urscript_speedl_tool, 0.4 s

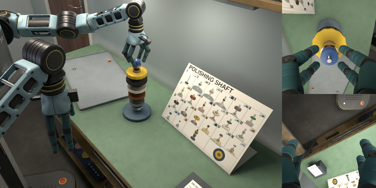R -208 459 451, 0 100 0, -20 0 98, 112, tips 19 -66 131, 19 66 131, -19 66 131, -19 -66 131. L -19 500 916, 0 100 0, -81 0 -59, 37, tips 19 27 131, 19 -26 131, -19 -26 131, -19 26 131. Base. Camera 812, 0 60 80, 100 0 0

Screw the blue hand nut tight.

speedl(in_tool([0.000, 0.000, 0.000, 0.00, 0.00, 0.00]), a=5) # right
rq_move(0) # right
set_thumb([0.000, 0.000, 0.000]) # right
set_index([0.000, 0.000, 0.000]) # right
set_middle([0.000, 0.000, 0.000]) # right
set_ring([0.000, 0.000, 0.000]) # right
speedl(in_tool([0.001, 0.002, -0.001, 0.00, 0.00, -2.06]), a=5) # left
rq_move(171) # left
set_thumb([0.000, 0.000, 0.000]) # left
set_index([0.000, 0.000, 0.000]) # left
set_middle([0.000, 0.000, 0.000]) # left
set_ring([0.000, 0.000, 0.000]) # left
set_base([0.000, 0.000, 0.000])
